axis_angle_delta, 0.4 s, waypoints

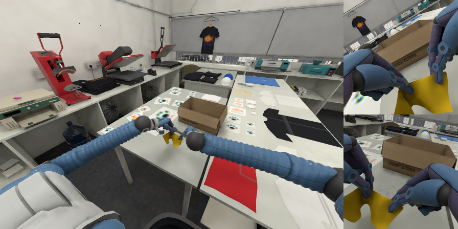R 572 262 132, 16 58 -80, 99 -7 14, 0, tips 12 31 144, 15 45 143, 6 36 78, -10 35 58. L 575 328 136, 33 -31 -89, -94 0 -34, 0, tips 17 -35 144, 15 -50 144, 6 -36 67, -9 -36 58. Camera 78 49 648, 73 41 -54, 49 -87 0

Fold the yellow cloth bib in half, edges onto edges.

right position: 0.0 -0.1 0.0; thumb: 0.5 3.4 -0.6; index: 0.6 -3.2 -2.0; middle: 0.1 0.0 -0.3; ring: 0.0 0.0 0.0
left position: 0.1 1.0 0.1; thumb: -0.2 -0.4 0.0; index: 0.0 0.6 -0.2; middle: 0.0 0.1 0.6; ring: 0.0 0.3 0.6
